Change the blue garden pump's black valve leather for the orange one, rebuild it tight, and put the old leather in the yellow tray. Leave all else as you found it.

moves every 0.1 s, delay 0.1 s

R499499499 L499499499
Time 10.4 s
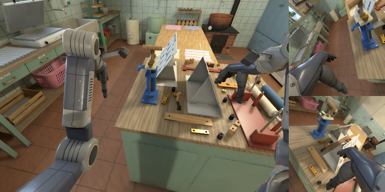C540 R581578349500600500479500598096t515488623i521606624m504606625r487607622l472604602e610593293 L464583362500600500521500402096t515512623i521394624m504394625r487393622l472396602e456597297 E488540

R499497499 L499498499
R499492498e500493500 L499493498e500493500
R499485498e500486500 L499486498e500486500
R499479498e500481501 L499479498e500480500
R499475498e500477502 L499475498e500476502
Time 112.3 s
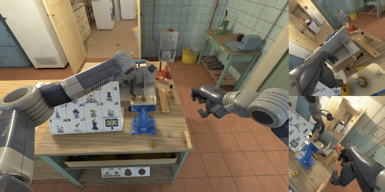C543 R554598339481595525472470591020t517522606i517571608m506543574r490540566l479539560e627588255 L489613383500600500504500400064t510490625i524411626m506411625r490460566l479461559e425569310 E500543

L495500489t503516498
L499500488t504516498
L503500489t506513498
L505500490t508509499
L507500491t509503500
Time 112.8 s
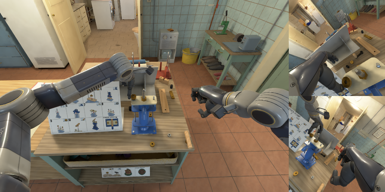C543 R554598339482595525472470591020t517522606i517571608m506543574r490540566l479539560e627588255 L487613380500600500503500400079t509504623i524411626m506411625r490460566l479461559e422570309 E500543

L508500494t509498501
L508499496t507494501
L507499499t506492501
L507499502t505491501
L507499505t504490501
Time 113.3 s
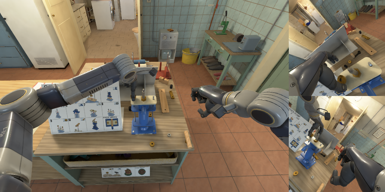C542 R554598339482595525472470591020t517522606i517571608m506543574r490540566l479539560e627588256 L491613378500600500503500400079t517505623i524411626m506411625r490460566l479461559e423570311 E500543

L505500507t501490500
L501501508t498491500e505497502
L498501508t496492500e504495502
L495500507t494494500e502497501
L492499505t493496500e500501500
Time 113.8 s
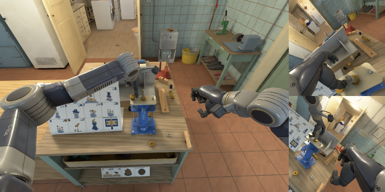C543 R554598339481595525472470591020t517522606i517571608m506543574r490540566l479539560e626588256 L492613381500600500503500400069t521495624i524410626m506411625r490460566l479461559e426569311 E500543

L490499503t492497500
L489499502t490499500
L488499499t489501500
L489500496t490504500
L491500492t491507500
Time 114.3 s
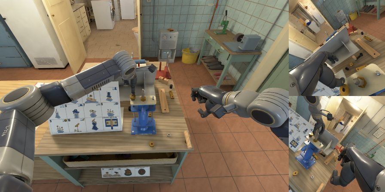C543 R554598339481595525472470591020t517522606i517571608m506543574r490540566l479539560e626588255 L489613383500600500504500400061t516487624i524410626m506411625r490460566l479461559e425569311 E500543

L494500490t494509500
L498500489t497511500
L501500489t501510499
L503501490t504510499
L505501492t506509500
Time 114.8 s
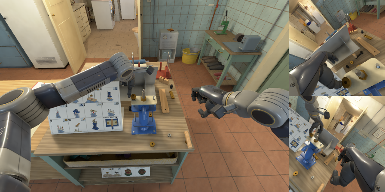C543 R554598339482595525472470591020t517522606i517571608m506543574r490540566l479539560e627588255 L487613380500600500503500400067t507493624i524410626m506411625r490460566l479461559e422570309 E500543

L508501493t508507500
L510500494t511504501
L511500497t513501501
L511499500t514498501
L511499504t515495501
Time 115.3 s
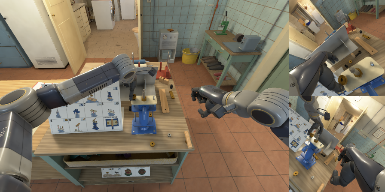C542 R554598339482595525472470591020t517522606i517571608m506543574r490540566l479539560e627588256 L490613378500600500503500400077t507503623i524410626m506411625r490460566l479461559e424570310 E500543

L509499507t515492501
L504499510t510489501
L499500509t502489500
L496499506t499492500
L495498503t497495500
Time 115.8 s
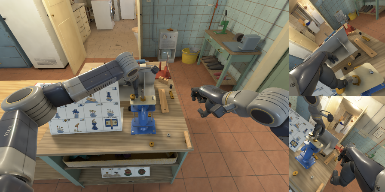C543 R554598339481595525472471591020t517522606i517571608m506543574r490540566l479539560e626588255 L492613381500600500503500400069t524495624i524410626m506411625r490460566l479461559e426570311 E500543

L496498500t495498500e500497500
Lt493500501
L498500499t491502500
Lt490503500
Lt489504500
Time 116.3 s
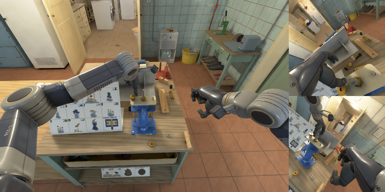C543 R554598339481595525472470591020t517522606i517571608m506543574r490540566l479539560e626589255 L492613383500600500504500400065t522491624i524410626m506411625r490460566l479461559e426570312 E500543

L493500499t489504500
L490500499t489505499
L488500497t488506499
L488501494t488509498
L490501491t489512498
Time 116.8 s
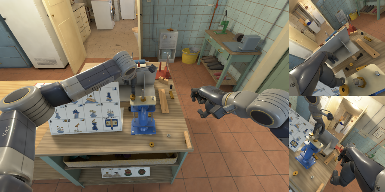C543 R554599339481595525472470591020t517522606i517571608m506543574r490540566l479539560e626589255 L489613383500600500504500400061t516487625i524410626m506411625r490460566l479461559e425570310 E500543

L493501489t493514498
L498501489t498514499
L501500490t503508500
L503500492t505504500
L504500494t507500501
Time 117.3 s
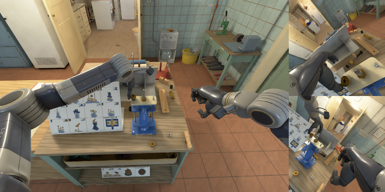C542 R554598339482595525472470591020t517522606i517571608m506543574r490540566l479539560e627589255 L487613379500600500503500400076t506502623i524411626m506411625r490460566l479461559e422571310 E500543

L506499495t508498501
L508499497t509496501
L509499499t511495501
L510499501t512494501
L510499505t513492501e509496504
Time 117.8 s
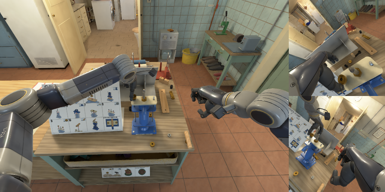C542 R554598339482595525472470591020t517522606i517571608m506543574r490540566l479539560e627589256 L490613378500600499503499400076t508502623i524410626m506411625r490460566l479461559e424571311 E500543

L508500509t514490501
L503500511t509488500
L499499510t502489500
L495498507t498493500
L493497503t496497501
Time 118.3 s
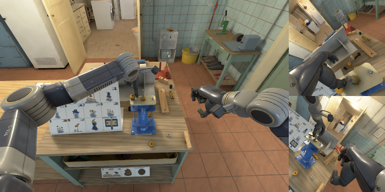C543 R554598339481595525472471591020t517522606i517571608m506543574r490540566l479539560e626588255 L492613381500600499503499400067t523492624i524410626m506411625r490460566l479461559e426570311 E500543

L492498501t494500501
L491499500t493502500
L489500499t491504500
L488501497t489506500
L489501494t487508500
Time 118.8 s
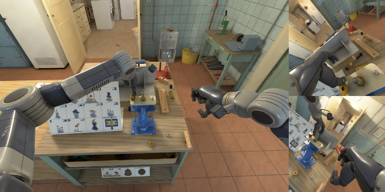C543 R554598339481595525472470591020t517522606i517571608m506543574r490540566l479539560e626588255 L489612383501600500504500400061t523487624i524410626m506411625r490460566l479461559e425570311 E500543

L491501491t487511499
L495501488t489515499
L499500488t495516498
L503500489t500514499
L506500492t503508499
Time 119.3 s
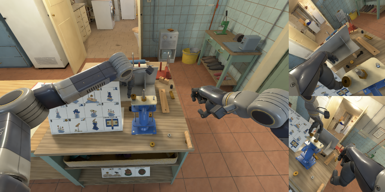C543 R554598339482595525472470591020t517522606i517571608m506543574r490540566l479539560e627588255 L487612380500600500504500400070t507495624i524410626m506411625r490460566l479461559e422570309 E500543

L507500495t505503500
L507500497t506500500
L507500499t508497501e506495503
L508499502t510495501e509497504
L508498505t511492501e510499504
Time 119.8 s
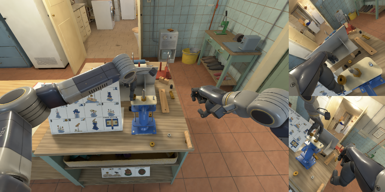C542 R554598339482595525472470591020t517522606i517571608m506543574r490540566l479539560e627588256 L490613378500600500503500400078t508504623i524410626m506411625r490460566l479461559e423570310 E500543

L507499507t512490501e508499503
L503499508t509488501
hold
Lt498493500
Lt496496500
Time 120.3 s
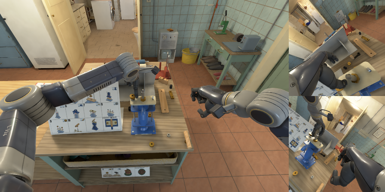C543 R554598339481595525472470591020t517522606i517571608m506543574r490540566l479539560e626589255 L492613380500600499503499400069t522495624i524410626m506411625r490460566l479461559e426569311 E500543

Lt494498500
Lt493499500
L498500500t491501500
L497501503t490501500
L496501505t490502500
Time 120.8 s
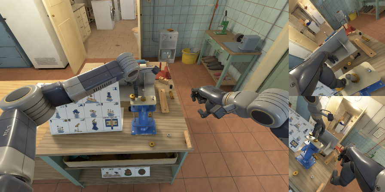C543 R554598339481595525472470591020t517522606i517571608m506543574r490540566l479539560e626589256 L493612380500600500504500400066t520492624i524410626m506411625r490460566l479461559e426569311 E500543

L493501505t490502500
L491501504t489502500
L489501502t488504499
L489501498t489507499
L490501495t492510499
